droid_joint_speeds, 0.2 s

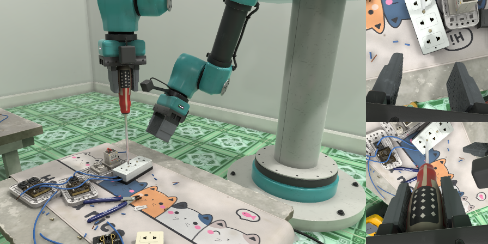R joints -4 87 70 -40 32 146, 720 -103 521, 0 0 -100, -96 26 0, 34. L joints -7 107 73 -149 37 135, 623 -101 380, 55 -4 -83, -23 -97 -10, 56. Camera 1073 484 660, -64 -70 -32, -74 67 1

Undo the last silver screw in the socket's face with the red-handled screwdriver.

[0.01, 0.06, -0.06, 0.00, 0.00, 0.01, 1.00, 0.00, 0.00, 0.00, 0.00, 0.00, 0.00, 0.40]
